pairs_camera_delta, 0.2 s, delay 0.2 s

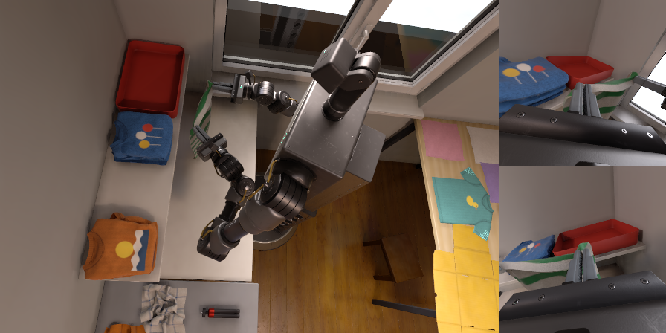R -142 -331 1174, -99 -15 0, 14 -93 35, 4. L -202 -141 1098, -64 -72 25, 76 -57 32, 4. Base. Camera 1434, 14 -33 -93

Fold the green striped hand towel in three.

R: position x=+0 y=+0 z=+0 grip=+1 | L: position x=+0 y=+0 z=+0 rotation rx=+0.0 ry=+0.0 rz=+0.1 grip=-4 | base forward=+0 left=+0 turn_left=+0.0
